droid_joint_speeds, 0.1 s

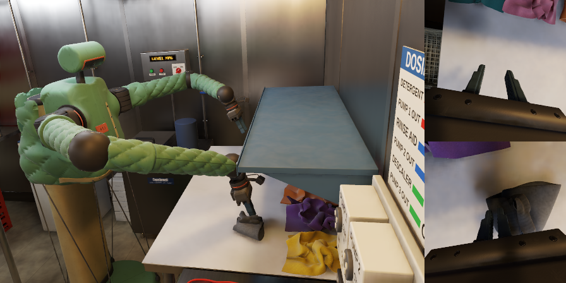R joints 101 42 -118 97 -101 56 -125, 879 -228 936, 31 3 -95, 9 -100 0, 10. L joints 95 69 -95 121 70 -74 56, 732 359 1069, 42 -1 -91, 0 -100 0, 40. Torso joints 708. Base. Camera 1104 -1336 1646, -29 89 -34, 96 28 -8

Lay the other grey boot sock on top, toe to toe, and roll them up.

[-0.01, 0.01, 0.00, -0.01, 0.00, -0.01, -0.02, 0.83, 0.00, 0.00, 0.00, 0.00, 0.00, 0.00, 0.00, 0.63, 0.000, 0.000, 0.000, 0.00]
